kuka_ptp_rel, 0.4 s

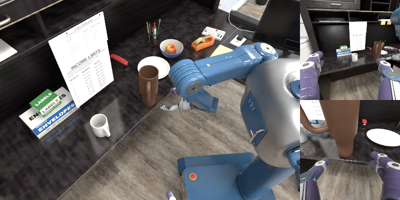R joints 104 -20 140 45 84 121, 406 -315 75, 71 -53 -46, -59 -81 3, 99, tips 0 -59 146, 12 58 147, -12 58 147. L joints 157 75 111 33 -42 -45, 543 253 318, 51 -86 -6, -86 -50 -10, 126, tips 0 75 145, 12 -74 147, -12 -74 147. Torso joints 715. Camera 556 385 1000, -5 -60 -80, -100 7 1

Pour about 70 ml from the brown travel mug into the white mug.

R: PTP_REL {A1 1.67, A2 -0.02, A3 1.15, A4 -2.95, A5 0.80, A6 0.27}
R: GRIP(99.8)
